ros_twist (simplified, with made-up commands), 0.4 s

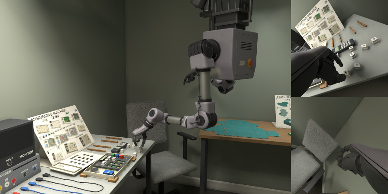R 592 -425 369, 0 0 -100, 100 0 0, 0, tips 33 78 94, 26 110 121, 5 40 64, -11 37 59, -27 36 54. L 393 340 53, 0 0 -100, -75 -66 0, 12, tips 15 -27 125, 22 -66 126, 5 -43 74, -11 -40 66, -27 -38 59. Base. Camera -631 1177 543, 75 -65 -14, -66 -75 -1

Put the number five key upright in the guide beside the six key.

right_twist: {linear: {x: 0.000, y: 0.000, z: 0.000}, angular: {x: 0.00, y: 0.00, z: 0.00}}
right_gripper: {position: 0.000}
right_thumb: {thumb_x: 0.000, thumb_y: 0.000, thumb_z: 0.000}
right_index: {index_x: 0.000, index_y: 0.000, index_z: 0.000}
right_middle: {middle_x: 0.000, middle_y: 0.000, middle_z: 0.000}
right_ring: {ring_x: 0.000, ring_y: 0.000, ring_z: 0.000}
right_little: {little_x: 0.000, little_y: 0.000, little_z: 0.000}
left_twist: {linear: {x: 0.000, y: -0.002, z: -0.003}, angular: {x: 0.00, y: 0.00, z: 0.00}}
left_gripper: {position: 0.012}
left_thumb: {thumb_x: 0.000, thumb_y: 0.000, thumb_z: 0.000}
left_index: {index_x: 0.000, index_y: 0.000, index_z: 0.000}
left_middle: {middle_x: 0.000, middle_y: 0.000, middle_z: 0.000}
left_ring: {ring_x: 0.000, ring_y: 0.000, ring_z: 0.000}
left_little: {little_x: 0.000, little_y: 0.000, little_z: 0.000}
cmd_vel: {linear: {x: 0.000, y: 0.000}, angular: {z: 0.000}}
